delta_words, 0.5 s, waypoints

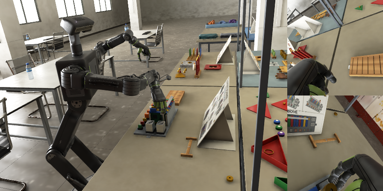R 50 626 1336, 0 100 0, 26 0 -97, 20, tips 7 27 124, 25 65 125, 4 60 124, -10 41 57, -22 41 52. L -34 421 1857, 0 100 -1, -96 0 -28, 35, tips 15 -12 124, 15 -81 126, 6 -43 74, -10 -41 66, -22 -39 59. Base. Camera 756, -4 36 93, 100 10 0

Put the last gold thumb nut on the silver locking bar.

R up 44 away 1 tipaway 0 open 24t507489501i499512500m502516502r500499508l501499507 L left 1 up 1 tipaway 0 close 1t500500500m500500500r500500500l500500500 B500500500
